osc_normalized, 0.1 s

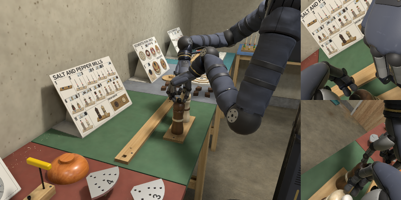R 405 -29 176, 0 0 -100, -32 95 0, 27, tips 15 26 124, 24 68 125, 6 67 125, -10 40 66, -21 39 59. L 398 92 177, 0 0 -100, -99 -15 0, 27, tips 15 -26 125, 24 -68 125, 6 -67 125, -10 -40 66, -21 -39 59. Base. Camera 120 1014 579, 38 -84 -39, -91 -41 2

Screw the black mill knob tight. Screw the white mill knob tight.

[0.000, 0.000, 0.000, 0.000, 0.000, 0.000, 0.51, -0.002, 0.021, 0.000, 0.000, -0.012, -0.002, 0.000, -0.015, 0.000, 0.000, 0.000, 0.000, 0.000, 0.000, 0.000, 0.000, 0.000, 0.000, 0.000, 0.000, 0.000, 0.51, -0.001, -0.026, 0.000, 0.000, 0.007, 0.000, 0.000, 0.015, 0.000, 0.000, 0.000, 0.000, 0.000, 0.000, 0.000, 0.000, 0.000, 0.000]
